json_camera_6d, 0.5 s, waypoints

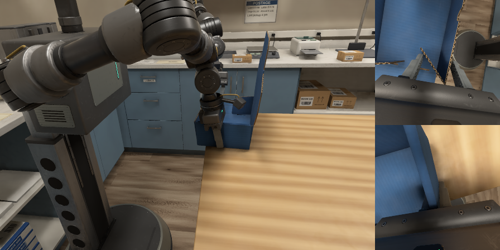R 103 55 738, 23 88 41, -26 46 -85, 9. L 95 -87 916, -7 100 6, -97 -8 24, 63. Base. Camera 413, -4 -88 -46
{"right": {"position": [0.103, 0.055, 0.738], "rotation": [0.937, -0.088, -0.337, -0.262, 0.460, -0.849], "gripper": 0.009}, "left": {"position": [0.095, -0.087, 0.916], "rotation": [-0.246, 0.044, -0.968, -0.967, -0.081, 0.242], "gripper": 0.063}, "base": [0.000, 0.000, 0.000]}

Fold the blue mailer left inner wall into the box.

{"right": {"position": [0.105, 0.056, 0.738], "rotation": [0.935, -0.097, -0.340, -0.262, 0.457, -0.850], "gripper": 0.007}, "left": {"position": [0.081, -0.078, 0.905], "rotation": [-0.247, 0.044, -0.968, -0.967, -0.083, 0.243], "gripper": 0.051}, "base": [0.000, 0.000, 0.000]}
